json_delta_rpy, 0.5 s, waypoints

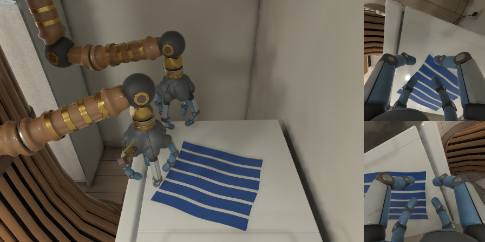R 446 -119 118, 0 0 -100, -37 93 0, 66, tips 0 -45 179, 41 0 179, 0 41 179, -41 0 179. L 511 125 122, 0 0 -100, 45 89 0, 65, tips 0 44 179, 41 0 179, 0 -41 179, -41 0 179. Camera 583 -698 768, -5 78 -62, 100 3 -5

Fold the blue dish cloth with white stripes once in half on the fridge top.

{"right": {"position": {"x": -16.7, "y": 20.8, "z": -19.2}, "rotation": {"roll": 0.2, "pitch": 0.1, "yaw": 3.7}, "grip": 0.31, "thumb": {"thumb_x": 0.0, "thumb_y": 5.4, "thumb_z": 0.8}, "index": {"index_x": -1.0, "index_y": 0.0, "index_z": 0.0}, "middle": {"middle_x": 0.0, "middle_y": -1.0, "middle_z": 0.0}, "ring": {"ring_x": 1.0, "ring_y": 0.0, "ring_z": 0.0}}, "left": {"position": {"x": -8.0, "y": -11.4, "z": -22.8}, "rotation": {"roll": -0.1, "pitch": 0.0, "yaw": -36.9}, "grip": 0.26, "thumb": {"thumb_x": 0.0, "thumb_y": -3.1, "thumb_z": -0.6}, "index": {"index_x": -1.6, "index_y": 0.0, "index_z": -0.9}, "middle": {"middle_x": 0.0, "middle_y": 0.5, "middle_z": -0.9}, "ring": {"ring_x": 1.5, "ring_y": 0.0, "ring_z": -0.9}}}
